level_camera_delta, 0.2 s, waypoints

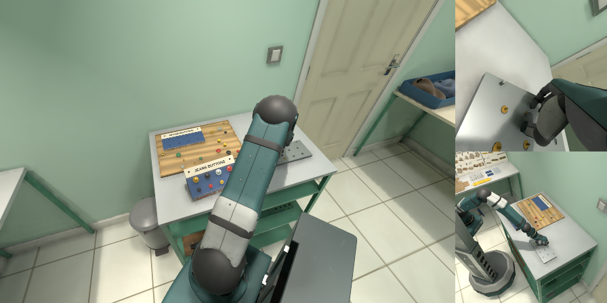R 273 733 709, 20 98 -4, 20 0 98, 4, tips 18 34 106, 18 60 107, 7 44 66. Base. Head -60 46. Camera 748, 0 72 70, 100 0 0

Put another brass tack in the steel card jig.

R496486499500499500499t500500500i500499500m500500500 B500500501 E501500
